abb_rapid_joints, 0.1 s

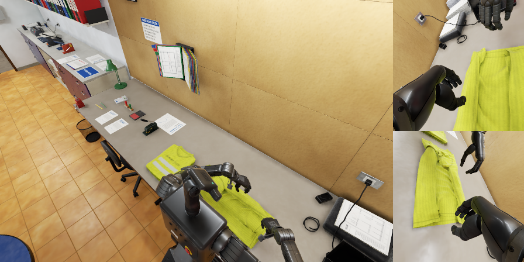R joints 19 86 -33 135 79 -45 -6, 315 -248 136, 0 0 -100, 60 80 0, 28, tips 15 27 124, 21 70 125, 4 71 125, -13 71 121, -27 73 109. L joints 48 21 -49 113 47 -85 12, 424 -3 149, 0 1 -100, -60 80 0, 32, tips 15 -24 124, 21 -70 125, 4 -70 125, -12 -71 121, -28 -73 109. Torso joints 281. Base. Camera -244 -351 1359, 49 55 -68, 71 -70 -6
T_ROB_R: MoveAbsJ [18.9,85.7,-32.6,135.5,78.8,-44.8,-6.4], vmax, fine, tool0;
T_ROB_R: g_MoveTo 27.8;
T_ROB_R: Set_thumb [15.1,27.5,124.1];
T_ROB_R: Set_index [21.2,69.5,125.4];
T_ROB_R: Set_middle [4.0,70.9,125.1];
T_ROB_R: Set_ring [-12.6,71.2,121.5];
T_ROB_R: Set_little [-27.5,72.8,109.1];
T_ROB_L: MoveAbsJ [47.9,21.4,-49.1,113.5,46.7,-84.6,11.6], vmax, fine, tool0;
T_ROB_L: g_MoveTo 31.5;
T_ROB_L: Set_thumb [14.6,-24.0,124.3];
T_ROB_L: Set_index [20.9,-70.5,125.5];
T_ROB_L: Set_middle [4.1,-70.5,125.2];
T_ROB_L: Set_ring [-12.2,-70.8,121.2];
T_ROB_L: Set_little [-27.6,-72.9,108.9];
Set_torso [281.4];
Set_base [0.0,0.0,0.0];

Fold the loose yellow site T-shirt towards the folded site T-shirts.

T_ROB_R: MoveAbsJ [18.4,84.3,-33.6,134.7,84.2,-45.3,-18.3], vmax, fine, tool0;
T_ROB_R: g_MoveTo 31.9;
T_ROB_R: Set_thumb [14.8,23.3,124.7];
T_ROB_R: Set_index [21.2,70.3,125.7];
T_ROB_R: Set_middle [3.9,70.6,125.0];
T_ROB_R: Set_little [-27.3,72.5,109.1];
T_ROB_L: MoveAbsJ [50.6,14.3,-52.7,104.0,48.6,-80.5,3.9], vmax, fine, tool0;
T_ROB_L: g_MoveTo 32.2;
T_ROB_L: Set_thumb [14.6,-23.0,124.5];
T_ROB_L: Set_index [20.9,-70.2,125.6];
T_ROB_L: Set_middle [4.1,-70.0,124.6];
T_ROB_L: Set_ring [-12.2,-70.7,121.2];
T_ROB_L: Set_little [-27.5,-73.5,108.9];
Set_base [0.2,0.0,0.0];
